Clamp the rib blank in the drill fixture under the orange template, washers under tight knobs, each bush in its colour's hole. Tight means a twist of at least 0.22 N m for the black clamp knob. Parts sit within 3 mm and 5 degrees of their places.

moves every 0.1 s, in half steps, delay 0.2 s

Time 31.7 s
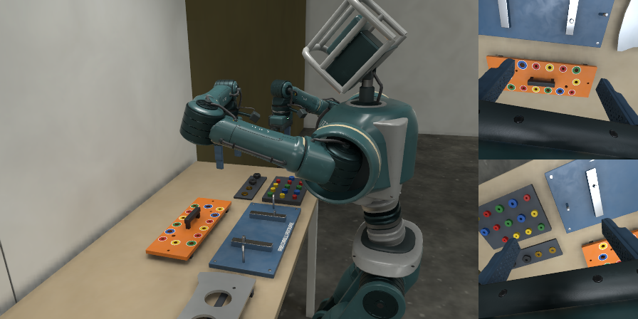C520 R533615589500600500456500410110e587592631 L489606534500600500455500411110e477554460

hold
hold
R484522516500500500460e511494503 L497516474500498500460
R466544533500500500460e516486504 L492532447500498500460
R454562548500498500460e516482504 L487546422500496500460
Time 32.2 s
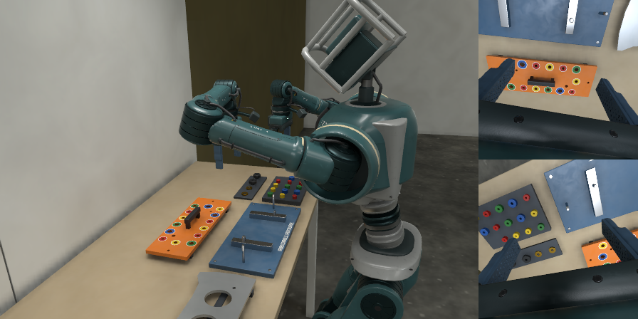C520 R533615589500600500456500410110e587592631 L489606534500600500455500411110e477554460

R446572554498498501460e508492502 L483552411500496500460
R443578561498498501460e500510500 L484554405500496500500
R441578562499498503460 L486554404500496500500
R442578559501498502468 L486554404
R442578559 L484556405497496499500
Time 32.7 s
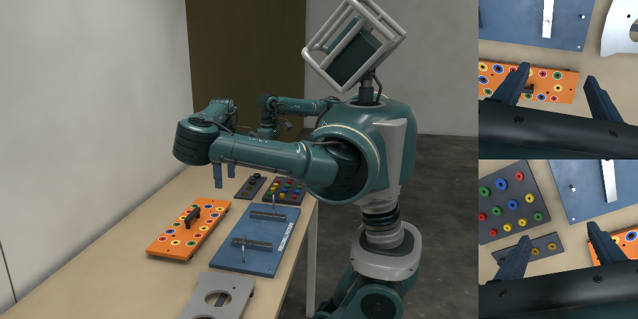C520 R522631601501600499457500410070e589590631 L486617515500600500458500409069e476561440

R440578560 L484556405497496499500e529532411
R441578562 L484554405500496500500e540532405
R444580558499498503500 L486554404500496500500e548532407
R447582552 L486556404500496500500
R463580535 L484556405498496501500
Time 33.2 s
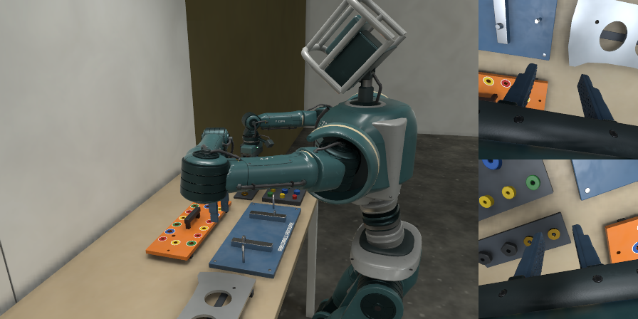C520 R507652617501600500458500409038e581597628 L482631490500600500461500408056e483570414

R479570519 L484554405498494501500
R492544507 L486554404
L486554404500496500500
L485558407500496500500
L488562415497496499500
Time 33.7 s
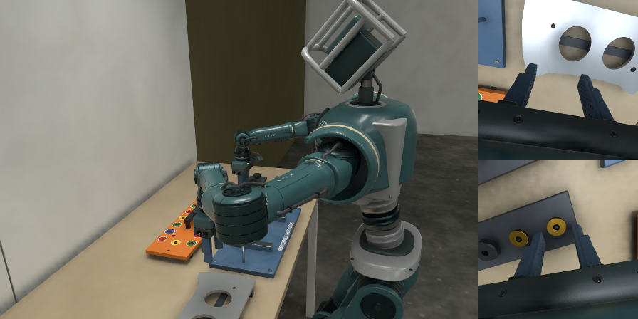C520 R499670624501600499459500409038e573604624 L479645465500600500465500407056e499579393

L491564441
L496560470
L498538489
L499514498
hold
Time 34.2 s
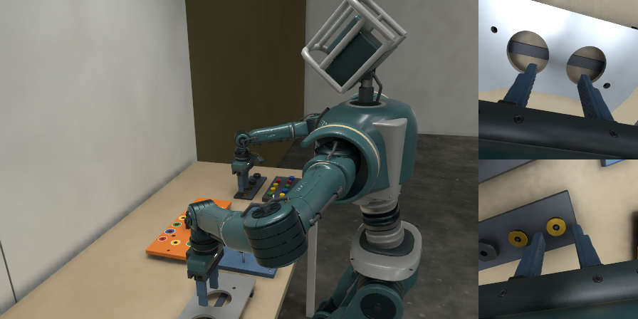C520 R499670624500600500459500409038e573604624 L476661447500600500467500406056e511582385

hold
hold
L501518502
L504536502
L504542502
L504536502
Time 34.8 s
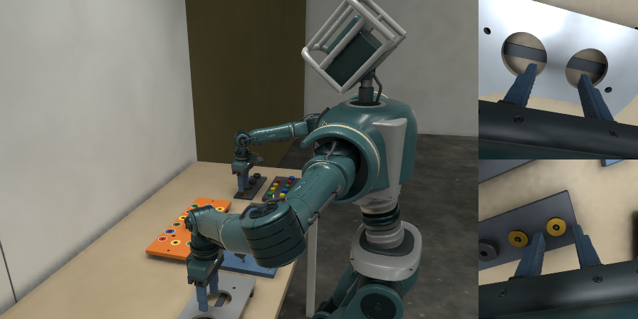C520 R499670624500600500459500409038e573604624 L476664447500600500467500406056e510582386

L501530502
L500524500
L500514500
hold
L500500500
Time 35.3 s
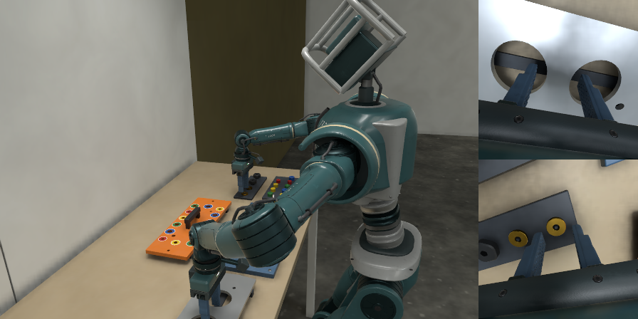C520 R499670624500600500459500409038e574604624 L477673448500600500467500406056e506583388

hold
L500500500501500502466
hold
hold
hold
hold
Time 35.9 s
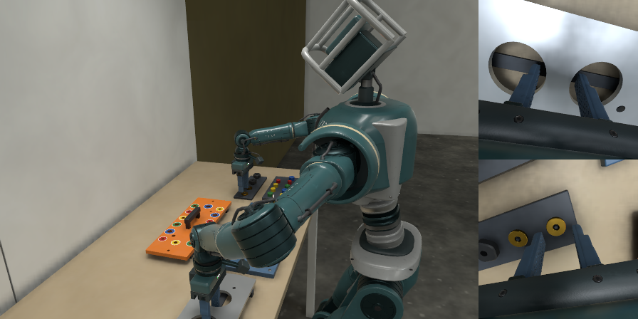C520 R499670624500600500459500409038e573604624 L477674448499600500467500406043e507583388

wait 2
L500490500
L500478500
L498460501
L501446506500500500500
L508422521
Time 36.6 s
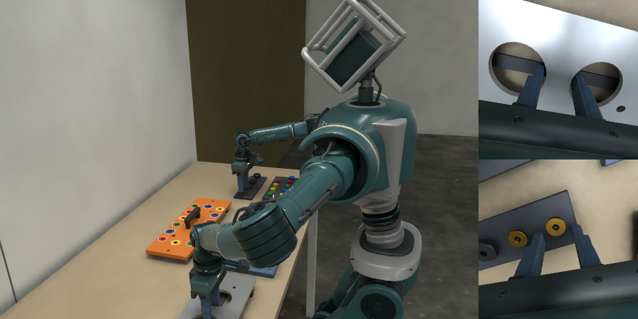C520 R499670624500600500459500409038e573604624 L477673448500600500467500406037e507583387

L515412542
L525434571
L535468596e428490551
L539490607e410490573
L540494609e410490584
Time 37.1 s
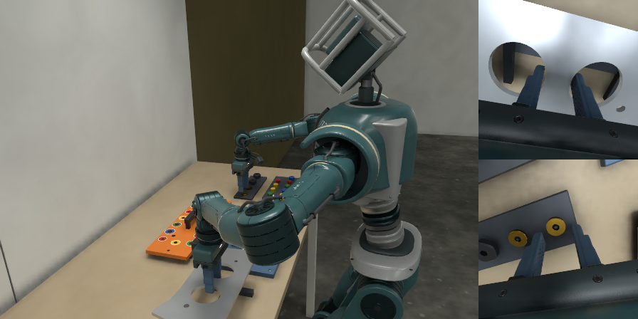C520 R499670624500600500459500409038e573604624 L480656456500600500467499405037e507582388

L542496608e416494598
L540494609e422496605
L540494609e431500616
L542494608e443502621
L542494608e456504620
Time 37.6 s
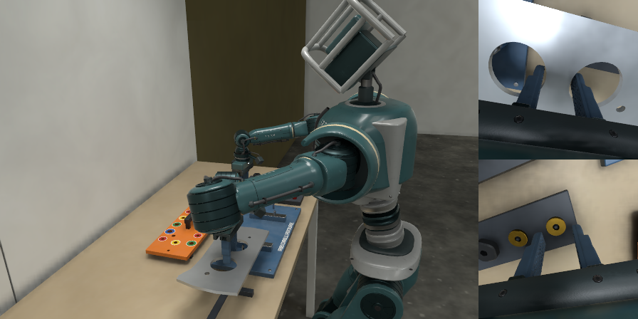C520 R499670624500600500459500409038e573603624 L490655483500600499467499406037e484580411

L540494609e468504627
L541494610e477504624
L540494609e490508622
L540492609e500508620
Re500504500 L541494606e509508615
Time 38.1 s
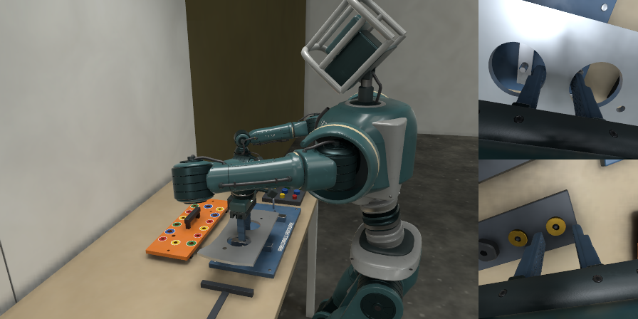C520 R499670624500600500459500409038e573603624 L501655511500600499467499406037e472581444

L541498606e519510612
L538506601e525512603
L525528571
L513546539
L503534512
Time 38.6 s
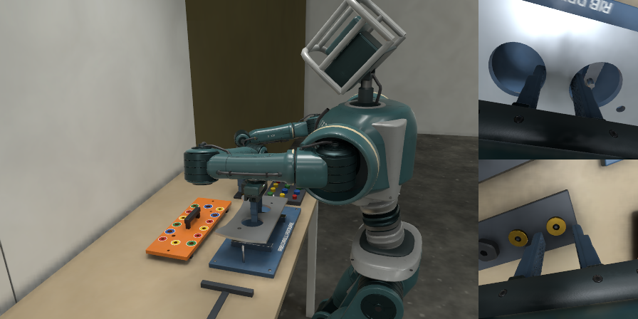C520 R499670624500600500459500409038e574604624 L511656538500600499467499406037e475584474

L499510503
hold
hold
L502500499
L503504498501500502500
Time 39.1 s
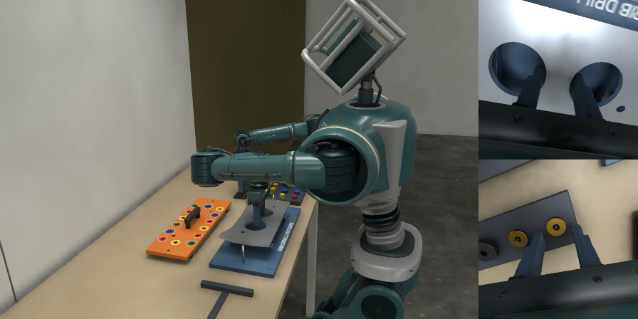C520 R499670625500600500459500409038e574604624 L513663543500600500467500406037e477589479

L503506498
L502506499
L500508500
L500512500
L500514500
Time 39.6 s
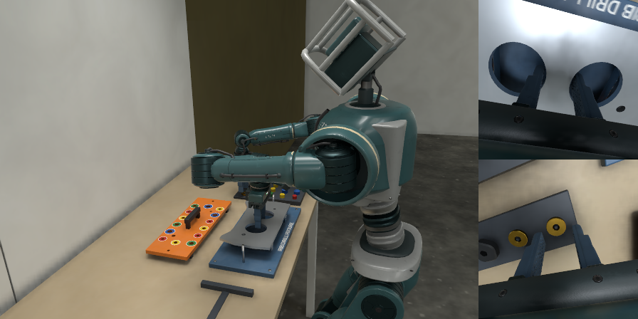C520 R499670624500600500459500409038e574604624 L513665543500600500467500406037e477590480

L500514500
L500506500
hold
hold
L500502500500500500514
L500502500500500500512
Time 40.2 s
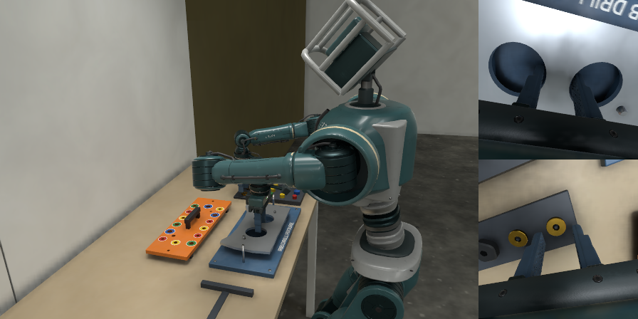C520 R499670624500600500459500409038e574604624 L513669543499600500467500406037e478592480

hold
L499502498
L499486498
L500458500
L490448503500492500500
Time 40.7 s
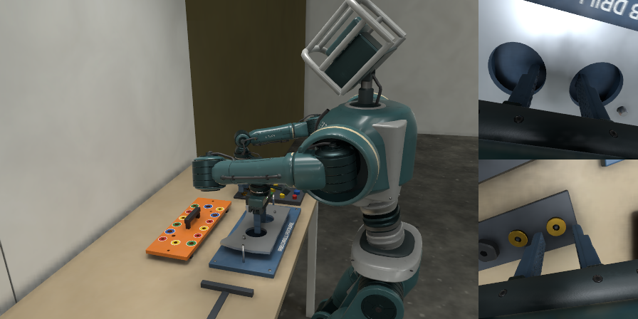C520 R499670624500600500459500409038e574604624 L513669543499600500467500406049e478592480

L472466507500476500500
L456486512500466500500
L450492513500462500500
L451492512500462500500
L451492512500462500500
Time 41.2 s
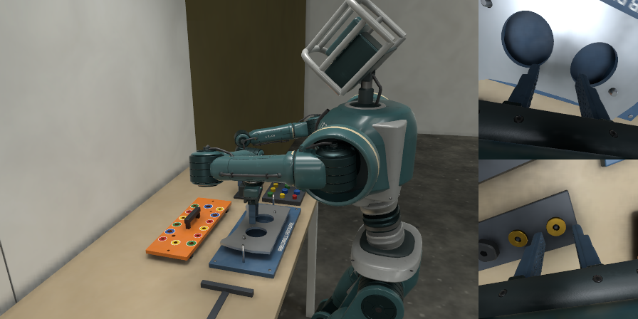C520 R499670624500600500459500409038e574604624 L507661545499600500484500401049e477588478

L451492512500462500500
L451492512500462500500
L451492512500462500500
L451492512500462500500
L451492512501464502500
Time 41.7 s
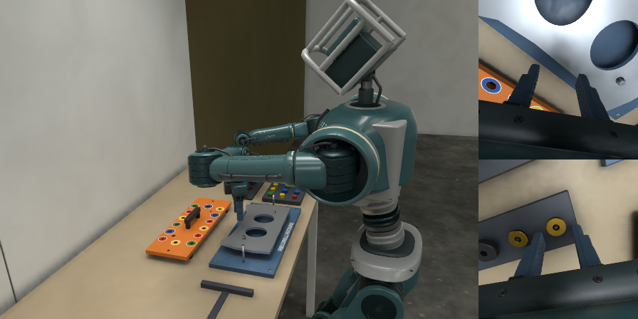C520 R499670624500600500459500409038e574604624 L494659548500600499518500402049e476588477

L452492514501464502500
L452490514500462500500
L452490514502462499500
L451492512500464500500
L451492512500464500500
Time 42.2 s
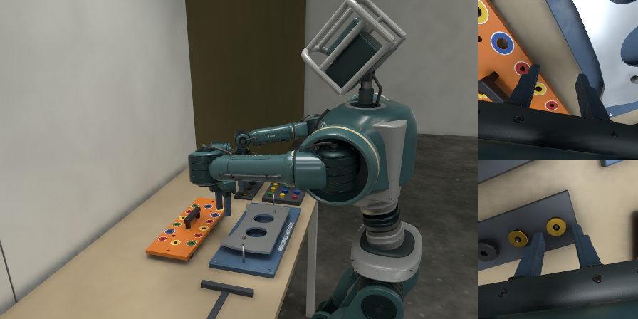C520 R499670624500600500459500409038e574604624 L481656551500600499550500414049e476587477

L452492514500462500500
L451492512501462502500
L451492512501462502500
L451492512501462502500
L452492514500462500500
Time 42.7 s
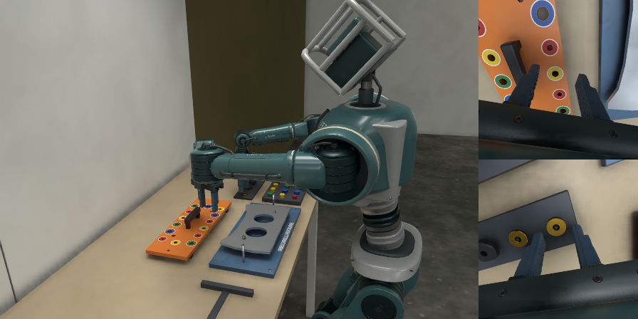C520 R499670624500600500459500409038e574604624 L468654555500600500576500435049e477587480

L452492514500464500500
L458500511500468500500
L467516507501474502500
L480520505501484502500
L490512503
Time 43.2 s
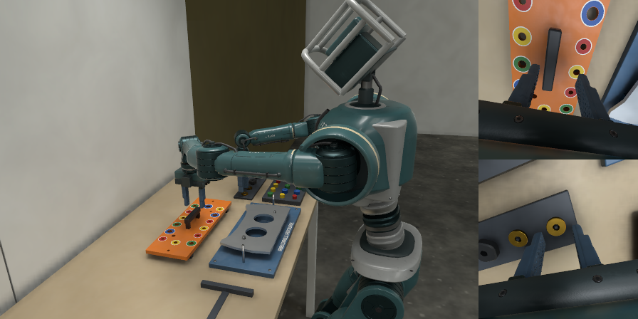C520 R499670624500600500459500409038e574604624 L456653558500600500593500463049e480587487

hold
L500500500500500500500
L500500500
hold
L501508502
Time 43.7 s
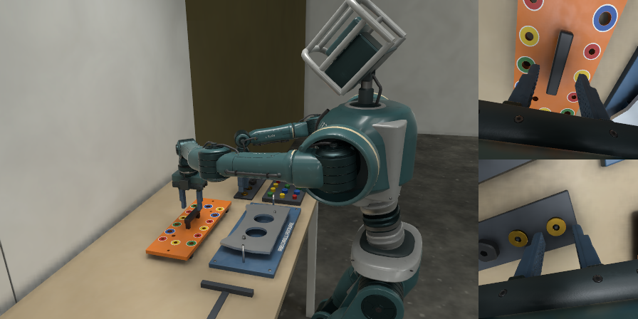C520 R499670624500600500459500409038e574604624 L454656558500600500594500467049e481589489

L502524503
L500534504500502500500
L498532501
L499528498
L500528500
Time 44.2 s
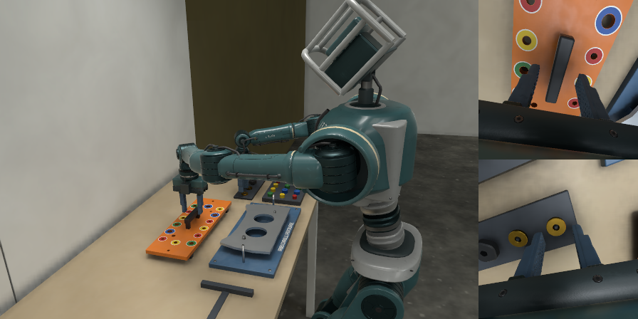C520 R499670624500600500459500409038e574604624 L455660559500600500594500466049e482591490

L500522500
hold
hold
L500500500
hold
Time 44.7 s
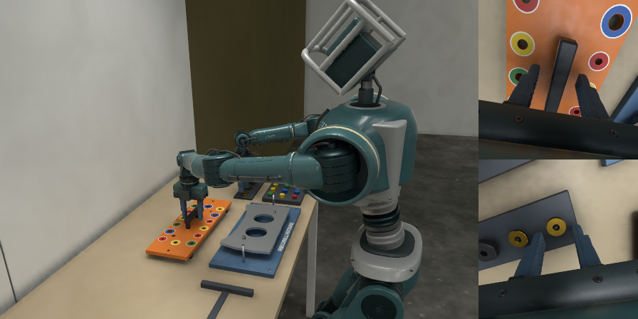C520 R499670624500600500459500409038e574604624 L455666559500600500594500466049e483594491

L500500500500500500460
L500500500500500500460
L500500500500500500460
L500500500500500500464
hold
hold
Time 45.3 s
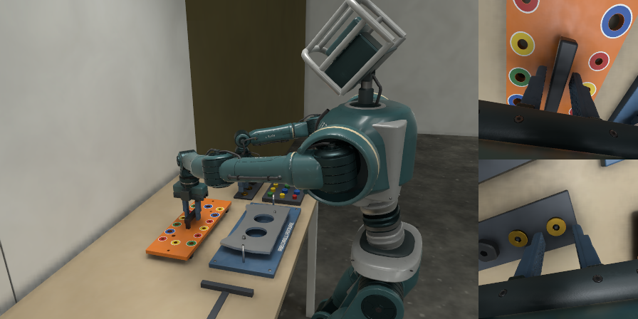C520 R499670624500600500459500409038e574604624 L455666559500600500594500466027e483594491

hold
hold
L500494500
L500484500
L500468500
L501448502
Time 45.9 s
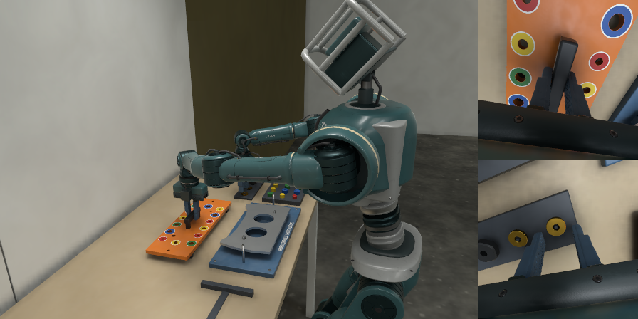C520 R499670624500600500459500409038e574604624 L455666559500600500594500466018e483594491

L524444498
L563448485
R502500499 L596458474500500500500
L606462471
L606466471
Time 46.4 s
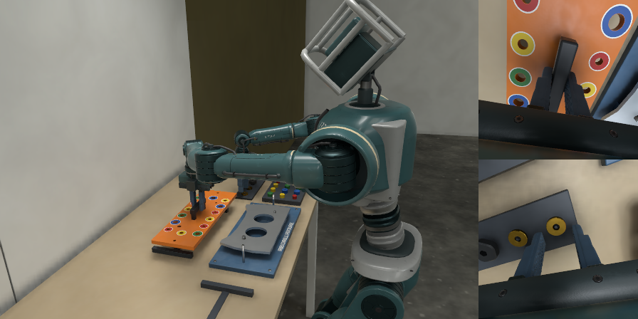C520 R499670625500600500459500409038e574604624 L463655557500600500594500467018e480589485

L606466471
L606466471
L607464473500500500500e495474491
L607466473e500478500
L608468472e504482511
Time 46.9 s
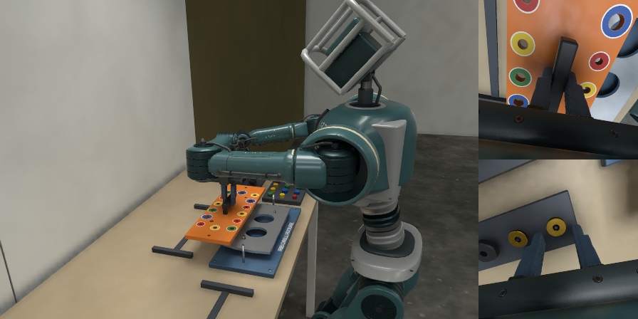C520 R499670624500600500459500409038e574604624 L490648549500600500594500467018e476583476

L593488476e504494514
L561518485e505508516
L531530494e505514513
L512518497e501508506
hold
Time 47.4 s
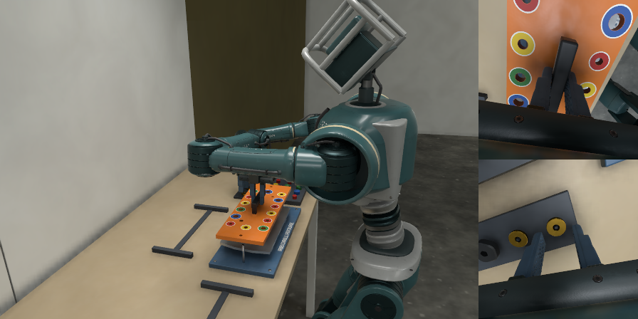C520 R499671624500600500459500409038e574604624 L512647543500600500595500467018e476581477

hold
hold
R504510500 L501498502
R509518499 L501504502
R508522498 L501506502
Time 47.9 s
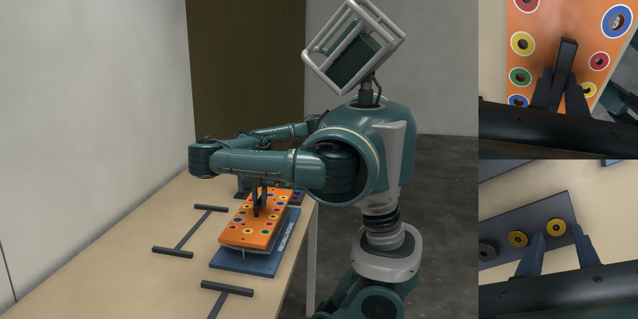C520 R499670624500600500459500409038e574605624 L513649543500600500594500467018e476582478

R503520498 L500508500
R500512500 L500510500
R500504500 L500518500
L500518500
L500518500500500500500
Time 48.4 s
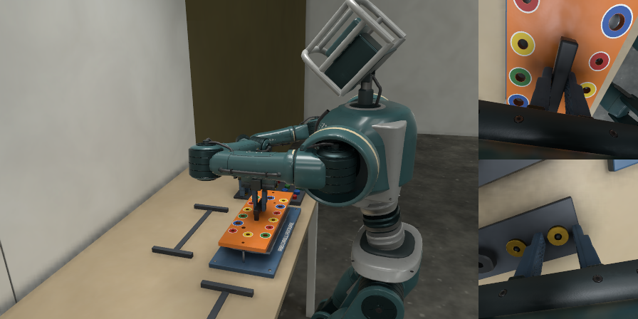C520 R500675624500600500459500409038e574606624 L513652543500600500594500467018e476584478

L500518500
L500516500
L500508500
L500500500
hold
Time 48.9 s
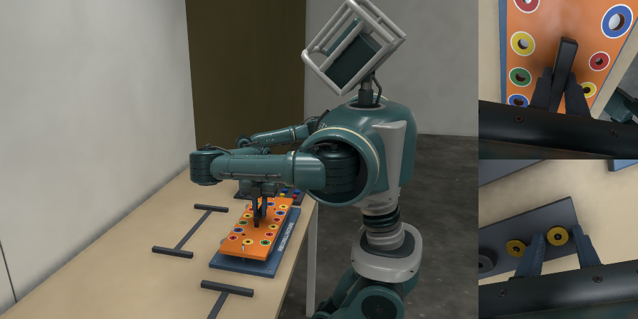C520 R500675624500600500459500409038e575606624 L513658543500600500594500467018e477587479

hold
R500500500500500500476 L500502500500500500526
hold
hold
hold
hold
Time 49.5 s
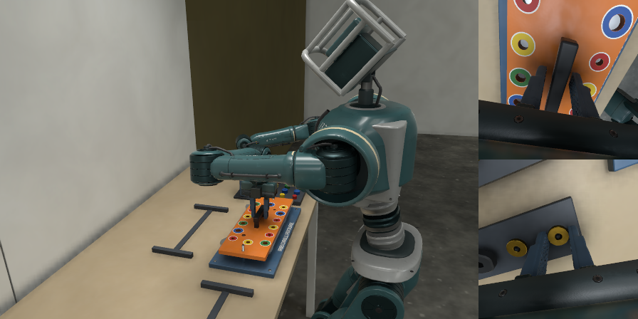C520 R500675624500600500459500409027e574606624 L513659543500600500594500467036e477588479

hold
R500494500 L502482499
R500484500 L502450499
R500470500 L495424487500498500500
R500456500 L485416462500492500500
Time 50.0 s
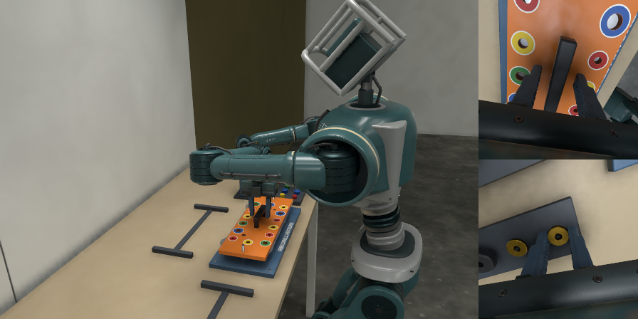C520 R500674624500600500459500409026e575606624 L513656543500600500594500467044e477587479

R512454481 L475432433500486500500
R535460449502496499500 L467462411500480500500
R552468426502494499500 L460486396500478500500
R558470416499494498500 L457496391500476500500
R559472415499494498500 L457498391497476499500
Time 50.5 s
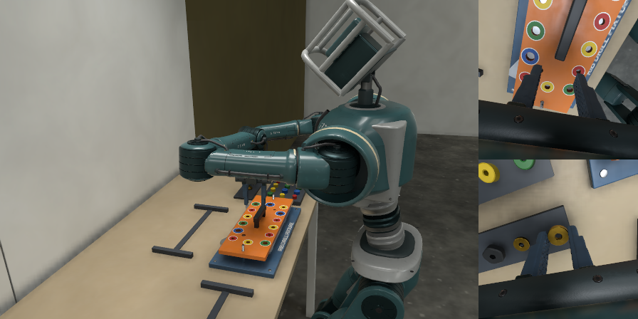C520 R505664618500600501460500408026e578603627 L507641528500600501597500477044e473578464

R559472415499494498500 L457498391497476499500e515492374
R558472416499494498500 L457496391498476501500
R558472416499494498500 L459496390500476500500
R550484427 L459496390499478498500
R536506447499498498500 L459498390497478499500
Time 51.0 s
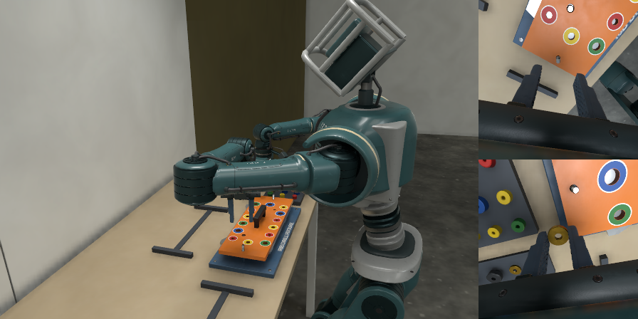C520 R519656596500600500465500406026e587601629 L497639500500600501600500499044e475577431

R520516470499498498500 L457498391498476501500
R506510487 L457496391498476501500
L459496390498476501500
L460496391500478500500
L462498399500480500500
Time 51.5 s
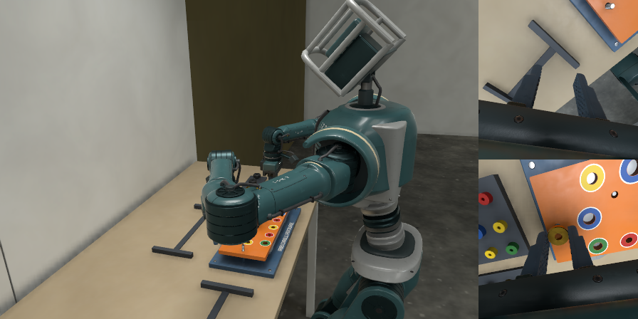C520 R526657586500600500467500406026e588602629 L486638471500600500598500520044e494580399

L466498413497482499500
L478498441497486499500
L489498474
hold
L498500501
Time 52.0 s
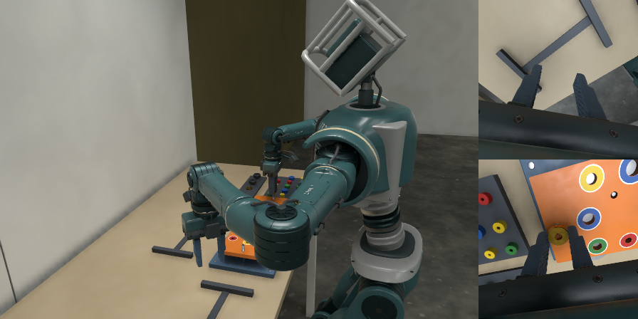C520 R526657586500600500467500406026e588602629 L478638450500600500594500535044e513582384

hold
R500502500 L500500500
R503506501
R503510501
R501510502
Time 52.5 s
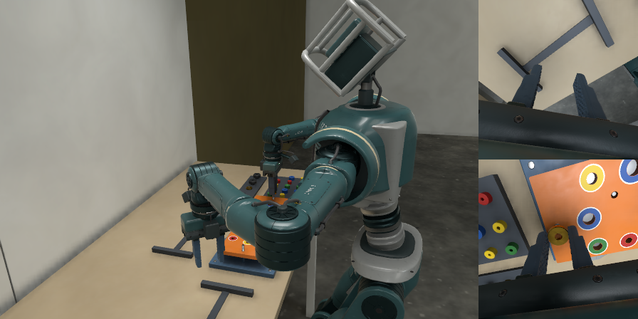C520 R526657586500600500467500406026e588602629 L478638450500600500594500535044e514582384

R500512500
R500518500
R500522500
R498522501
R500516500
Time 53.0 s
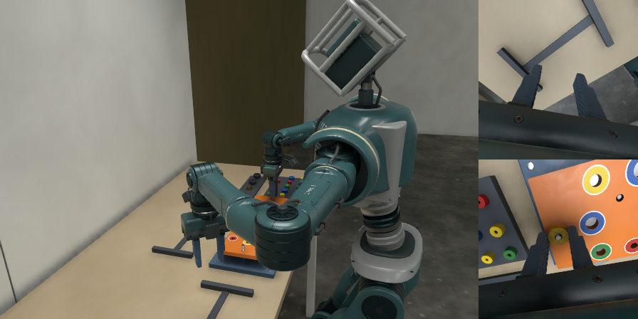C520 R526661587500600500467500406026e589603629 L478638450500600500594500535044e514582384

R500508500
hold
hold
R500504500500500500515
R500504500500500500511
hold
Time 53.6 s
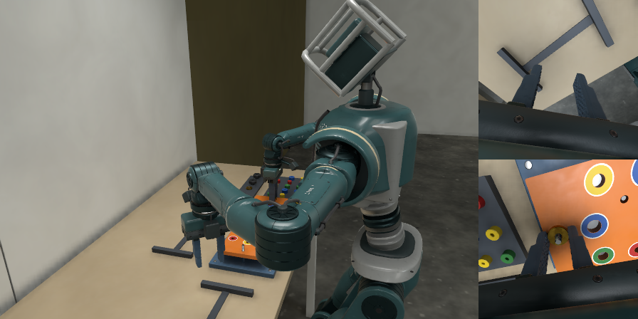C520 R526663587500600500467500406026e589604629 L478638450500600500594500535044e514582384

hold
R500488500
R500466500
R495454515500506500500
R485462539500516500500
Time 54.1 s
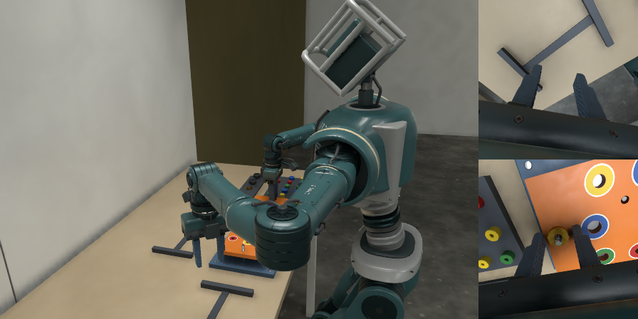C520 R526663586500600500467500406037e589604629 L478638450500600500594500535044e514582384

R476482562500526500500
R470502575500532500500
R467516579500536500500
R467520579500536500500
R465520580500536500500
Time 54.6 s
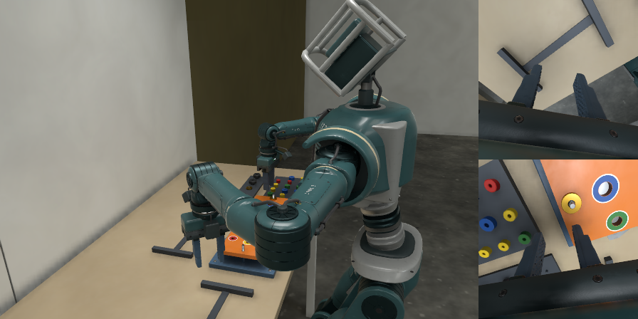C520 R522656598500600500452500412037e590601630 L478638450500600500594500535044e514582384

R467520582500536500500
R467520582501536502500
R466520582501534502500
R467520582501534502500
R467520582500534500500
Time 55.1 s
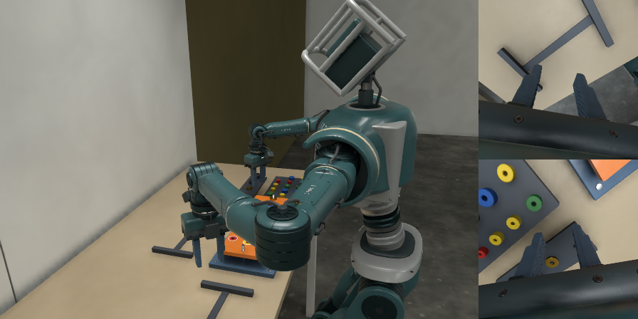C520 R513662619501600500426500433037e588602629 L478638450500600500594500535044e514582384

R471524570501530502500
R479534547501522502500
R489532525501512502500
R494518510
hold
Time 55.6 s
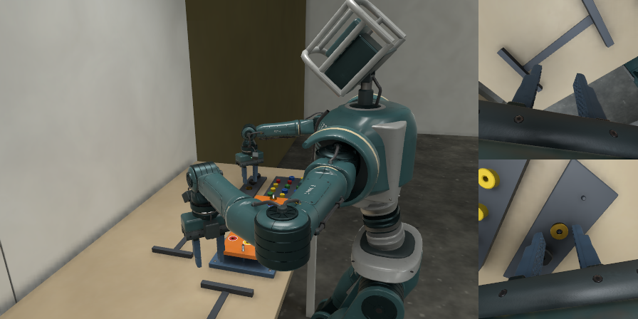C520 R506668637500600499411500455037e580604627 L478638450500600500594500535044e514582384

hold
hold
R500510500e495494496 Le502486499
R500518500
R500522500
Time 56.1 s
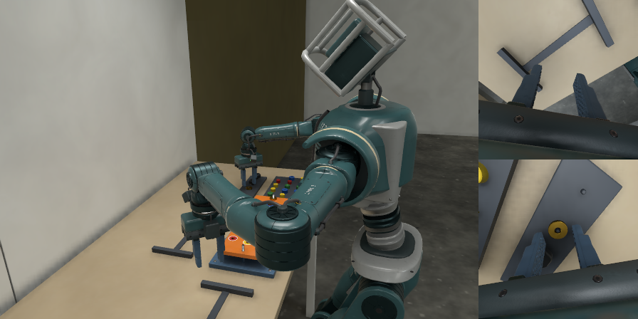C520 R505671638500600500410500456037e579605626 L478638450500600500594500535044e514582384

R500522500
R499512498
hold
R500500500
hold
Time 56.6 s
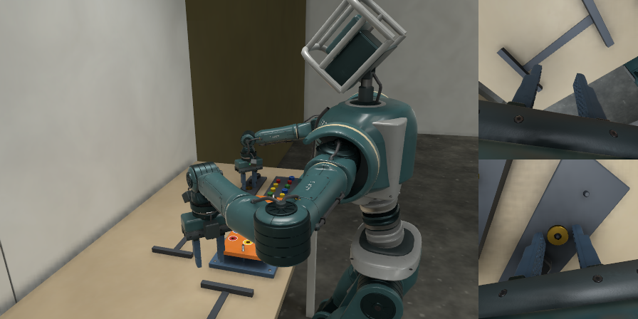C520 R505675638500600500410500456037e578605625 L478638450500600500594500535044e514580384

R500500500500500500476
R500500500
hold
hold
R500500500
R500490500
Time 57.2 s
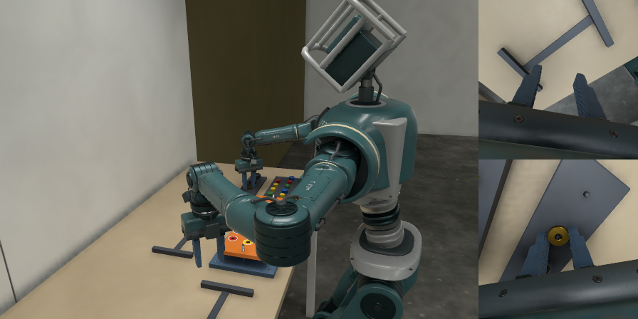C520 R505675638500600500410500456027e578605625 L478638450500600500594500535044e514580384

R500478500
R500462500
R500452493
R499454466499496498500
R496462433499488498500
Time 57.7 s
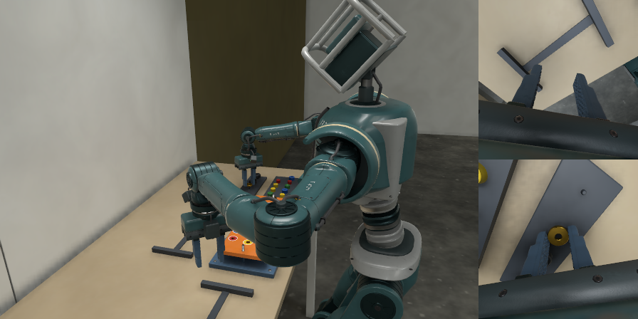C520 R505670638500600500410500456027e579604626 L478638450500600500594500535044e514580384

R493474407502484499500
R494486397500484500500
R494492390499482498500
R494492390499482498500
R492492391500482500500
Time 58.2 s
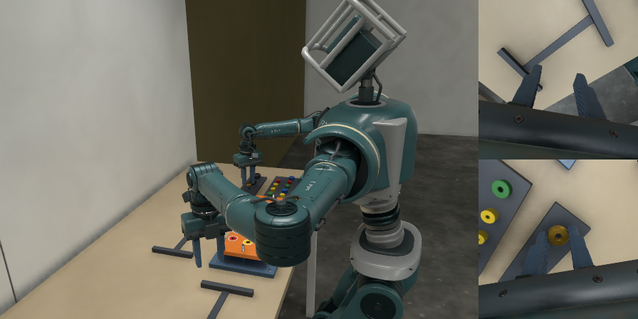C520 R504662618500600500415500447027e579602627 L478638450500600500594500535044e514580384

R493492393500482500500
R493492393499482498500
R491490392499482498500
R491492392500482500500
R493492393500482500500
